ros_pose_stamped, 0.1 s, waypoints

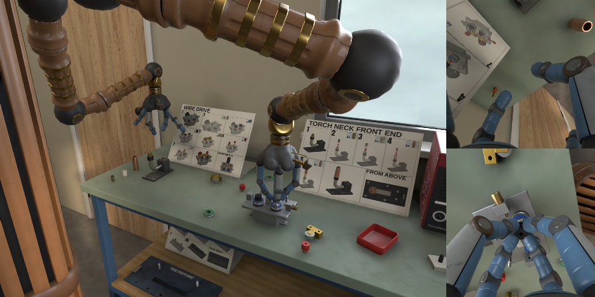R 579 -205 113, 0 0 -100, -70 72 0, 15, tips 0 -17 179, 18 0 179, 0 18 180, -17 0 178. L 538 547 166, 0 0 -100, -90 -44 0, 51, tips 0 35 179, 145 0 158, 0 -35 179, -145 0 158. Base. Camera -91 -793 606, 57 74 -35, 79 -61 -1
right_pose: {position: {x: 0.5789, y: -0.2048, z: 0.1131}, orientation: {x: 0.377, y: -0.926, z: 0.000, w: 0.001}}
right_gripper: {position: 0.0151}
right_thumb: {thumb_x: 0.0000, thumb_y: -0.0167, thumb_z: 0.1795}
right_index: {index_x: 0.0182, index_y: -0.0001, index_z: 0.1788}
right_middle: {middle_x: -0.0001, middle_y: 0.0180, middle_z: 0.1800}
right_ring: {ring_x: -0.0170, ring_y: -0.0004, ring_z: 0.1784}
left_pose: {position: {x: 0.5384, y: 0.5471, z: 0.1657}, orientation: {x: 0.848, y: -0.531, z: 0.001, w: 0.000}}
left_gripper: {position: 0.0505}
left_thumb: {thumb_x: 0.0000, thumb_y: 0.0351, thumb_z: 0.1788}
left_index: {index_x: 0.1454, index_y: 0.0000, index_z: 0.1582}
left_middle: {middle_x: -0.0003, middle_y: -0.0350, middle_z: 0.1791}
left_ring: {ring_x: -0.1451, ring_y: 0.0000, ring_z: 0.1585}
base: {forward: 0.0000, left: 0.0000, turn_left: 0.000}

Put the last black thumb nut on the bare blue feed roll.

right_pose: {position: {x: 0.5779, y: -0.2058, z: 0.1048}, orientation: {x: 0.376, y: -0.927, z: -0.003, w: 0.002}}
right_gripper: {position: 0.0011}
right_thumb: {thumb_x: 0.0000, thumb_y: -0.0028, thumb_z: 0.1718}
right_index: {index_x: 0.0002, index_y: -0.0001, index_z: 0.1685}
right_middle: {middle_x: -0.0001, middle_y: -0.0032, middle_z: 0.1684}
right_ring: {ring_x: -0.0002, ring_y: -0.0002, ring_z: 0.1684}
left_pose: {position: {x: 0.5384, y: 0.5472, z: 0.1657}, orientation: {x: 0.847, y: -0.531, z: 0.001, w: 0.002}}
left_gripper: {position: 0.0507}
left_index: {index_x: 0.1464, index_y: 0.0000, index_z: 0.1579}
left_middle: {middle_x: 0.0000, middle_y: -0.0353, middle_z: 0.1789}
left_ring: {ring_x: -0.1451, ring_y: 0.0000, ring_z: 0.1581}
base: {forward: 0.0001, left: -0.0001, turn_left: 0.000}
